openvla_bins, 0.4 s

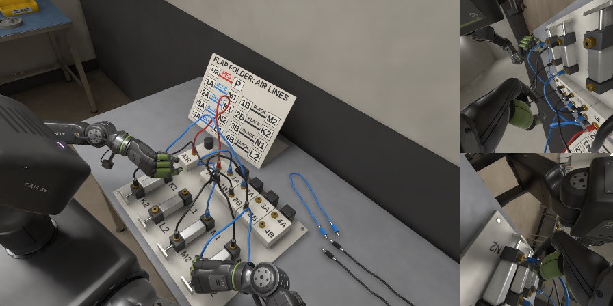R -73 291 751, -31 -6 95, -92 26 -29, 1, tips 16 36 124, 16 57 125, 7 45 63, -10 43 56, -22 42 51. L -154 34 850, 85 2 53, -37 -68 63, 11, tips 15 -28 124, 15 -66 125, 6 -43 74, -10 -40 66, -21 -39 60. Base. Camera 826, 6 -70 -71

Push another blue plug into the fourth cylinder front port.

128 130 130 128 128 128 1 128 128 128 128 128 128 128 128 128 128 128 128 128 128 128 128 128 128 128 128 128 30 128 128 128 128 128 128 128 128 128 128 128 128 128 128 128 128 128 128
